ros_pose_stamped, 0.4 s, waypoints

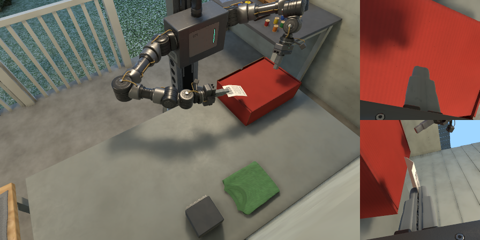R 540 -153 999, 26 96 -9, 2 9 100, 0. L 539 195 983, 23 -37 -90, 0 -93 38, 0. Base. Camera 1047 -690 1777, -51 27 -82, 52 85 -5
right_pose: {position: {x: 0.5403, y: -0.1534, z: 0.9987}, orientation: {x: 0.096, y: 0.732, z: 0.669, w: 0.089}}
right_gripper: {position: 0.0001}
left_pose: {position: {x: 0.5389, y: 0.1954, z: 0.9828}, orientation: {x: 0.974, y: 0.023, z: 0.115, w: 0.192}}
left_gripper: {position: 0.0000}
base: {forward: 0.0000, left: 0.0000, turn_left: 0.000}

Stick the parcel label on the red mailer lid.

right_pose: {position: {x: 0.5286, y: -0.0324, z: 0.9770}, orientation: {x: 0.009, y: 0.764, z: 0.646, w: 0.006}}
right_gripper: {position: 0.0016}
left_pose: {position: {x: 0.5318, y: 0.1475, z: 0.9767}, orientation: {x: 0.980, y: 0.022, z: 0.096, w: 0.173}}
